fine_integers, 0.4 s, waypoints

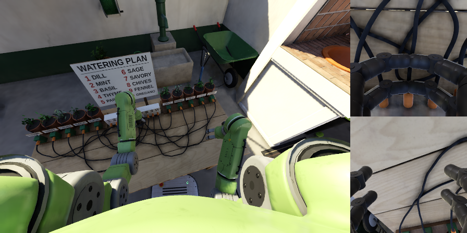R 353 -270 101, 21 -3 -98, 13 99 0, 90, tips 19 -53 147, 18 53 147, -18 53 147, -18 -53 147. L 491 223 48, -4 -1 -100, -22 97 0, 0, tips 19 6 130, 18 -4 130, -18 -5 130, -18 5 130. Base. Camera 101 -4 758, 53 -3 -85, -6 -100 0
35319,-27048,10079,1852,29244,-174,8993,1871,-5314,14680,1842,5279,14668,-1842,5268,14672,-1842,-5274,14653,49115,22259,4785,3496,-30837,142,0,1856,561,12974,1842,-431,12971,-1842,-487,12983,-1842,502,12977,0,0,0

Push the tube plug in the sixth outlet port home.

35372,-27049,10054,1726,29263,-164,8997,1870,-5332,14677,1842,5264,14709,-1842,5268,14716,-1842,-5290,14710,49592,22417,4828,3632,-30856,13,0,1851,-572,12145,1842,1451,11650,-1842,1428,11576,-1842,-1410,11568,9,-1,7
